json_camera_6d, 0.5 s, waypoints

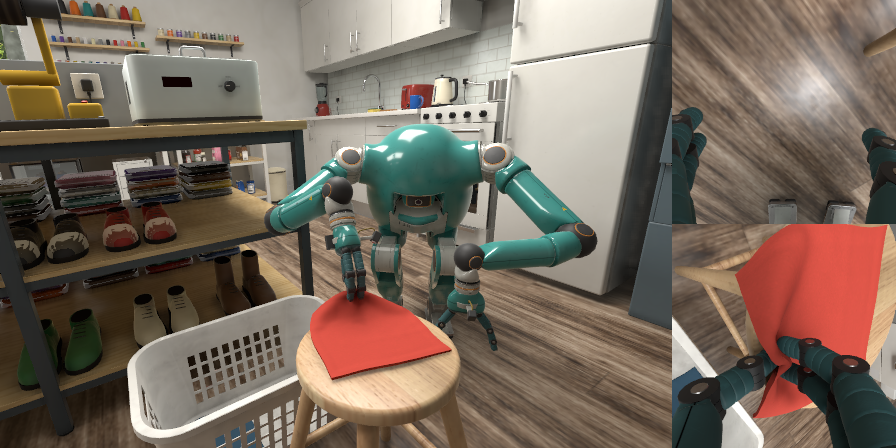R 41 149 741, 16 95 -25, 19 -28 -94, 0, tips 0 -13 145, 12 2 146, -12 1 147. L 337 307 908, 4 96 28, -98 -2 22, 126, tips 0 75 145, 12 -74 147, -12 -74 147. Camera 847, -4 -96 -28
{"right": {"position": [0.041, 0.149, 0.741], "rotation": [0.968, -0.100, 0.229, 0.194, -0.280, -0.940], "gripper": 0.000, "thumb": [0.000, -0.013, 0.145], "index": [0.012, 0.002, 0.146], "middle": [-0.012, 0.001, 0.147]}, "left": {"position": [0.337, 0.307, 0.908], "rotation": [-0.215, 0.286, -0.934, -0.976, -0.021, 0.218], "gripper": 0.126, "thumb": [0.000, 0.075, 0.145], "index": [0.012, -0.074, 0.147], "middle": [-0.012, -0.074, 0.147]}}

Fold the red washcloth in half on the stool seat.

{"right": {"position": [0.058, 0.108, 0.666], "rotation": [0.969, -0.098, 0.226, 0.211, -0.145, -0.967], "gripper": 0.000, "thumb": [0.000, 0.003, 0.138], "index": [0.012, -0.008, 0.141], "middle": [-0.012, -0.010, 0.141]}, "left": {"position": [0.337, 0.306, 0.907], "rotation": [-0.214, 0.287, -0.934, -0.976, -0.020, 0.218], "gripper": 0.126, "thumb": [0.000, 0.075, 0.145], "index": [0.012, -0.074, 0.147], "middle": [-0.012, -0.074, 0.147]}}
